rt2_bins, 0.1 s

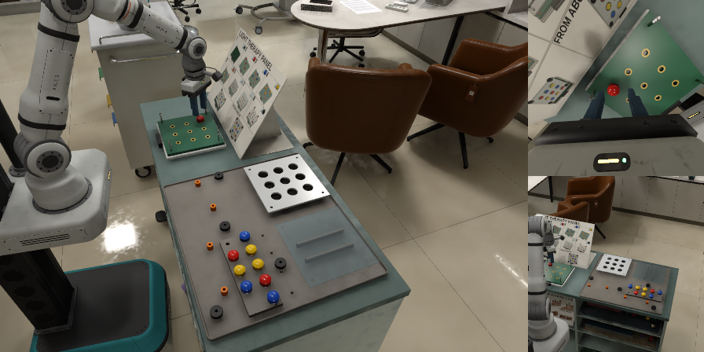R 497 233 82, 0 0 -100, -60 -80 0, 42. Base. Camera 452 -918 781, 18 73 -66, 97 -22 1

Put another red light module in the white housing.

0 128 110 131 128 128 128 157 128 128 128
